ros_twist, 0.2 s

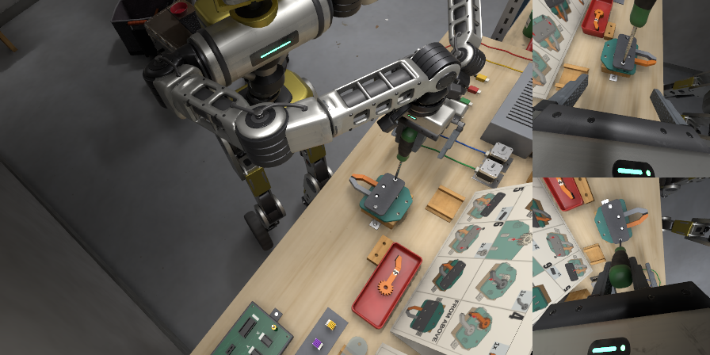R 392 142 229, -1 1 -100, -96 -28 0, 29. L 363 224 119, 26 -72 -65, -94 -34 0, 110. Base. Camera 661 -258 881, -49 14 -86, 50 85 -15

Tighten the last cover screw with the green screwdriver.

right_twist: {linear: {x: 0.005, y: 0.002, z: 0.000}, angular: {x: -0.03, y: 0.00, z: -2.24}}
right_gripper: {position: 0.000}
left_twist: {linear: {x: 0.000, y: 0.000, z: 0.000}, angular: {x: 0.00, y: 0.00, z: 0.00}}
left_gripper: {position: 0.110}
cmd_vel: {linear: {x: 0.000, y: 0.000}, angular: {z: 0.00}}
